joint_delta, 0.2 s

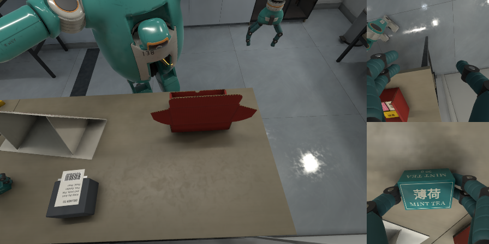R joints 60 89 -115 41 -33 61 -143, 248 -772 822, -9 0 -100, 1 -100 0, 63, tips 0 -42 145, 12 39 146, -12 39 146. L joints 46 110 -47 124 -77 72 76, 308 425 972, 0 0 -100, 70 72 0, 88, tips 0 53 145, 12 -52 147, -12 -52 147. Torso joints 486. Base. Camera 742 -234 1491, -45 25 -86, 53 85 -4

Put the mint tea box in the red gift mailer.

R538531496534465510519485t500521496i500483497m500482497 L500501500500500499499501t500500500i500500500m500500500 B500500500
